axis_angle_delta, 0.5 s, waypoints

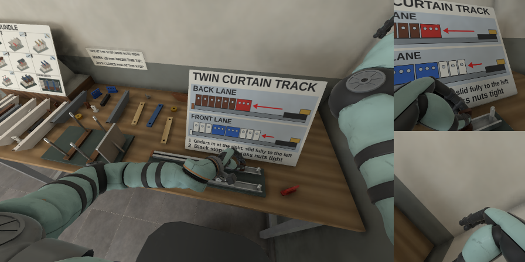R 620 -364 371, 0 0 -100, 100 0 0, 81, tips 13 -10 103, 18 89 104, 3 89 105. L 387 -77 57, 7 -73 -68, -100 0 -10, 0, tips 13 -33 104, 17 -46 104, 4 -45 105. Base. Head 12 46. Camera 125 16 546, 60 14 -78, 20 -98 -2

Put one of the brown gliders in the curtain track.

right position: 0.0 0.0 0.0; rotation: -0.71 0.71 -0.01 0.1
left position: 0.2 0.1 -0.2; gripper: 0.0; thumb: 0.0 -0.5 -0.2; index: 0.0 0.4 -0.2; middle: 0.0 0.2 -0.1
base: 0.0 0.0 0.0
head: 0.2 -0.1
